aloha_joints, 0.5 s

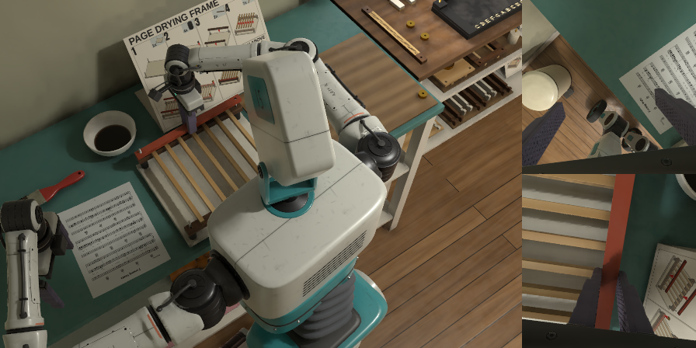R joints 94 15 -101 62 -82 83 -37, 577 -99 94, 0 1 -100, 99 -12 0, 21. L joints 79 82 -58 115 98 -110 84, 353 406 213, 0 0 -100, 77 -64 0, 128. Torso joints 342. Base. Camera -356 416 1438, 42 -35 -84, -66 -75 -2
[1.387, 1.438, -1.011, 2.011, 1.715, -1.920, 1.471, 1.00, 1.641, 0.262, -1.755, 1.077, -1.426, 1.447, -0.647, 0.16, 0.342, 0.000, 0.000, 0.000]

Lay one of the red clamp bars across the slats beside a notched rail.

[1.387, 1.438, -1.011, 2.011, 1.715, -1.920, 1.471, 1.00, 1.634, 0.255, -1.762, 1.069, -1.433, 1.446, -0.656, 0.27, 0.342, 0.000, 0.000, 0.000]
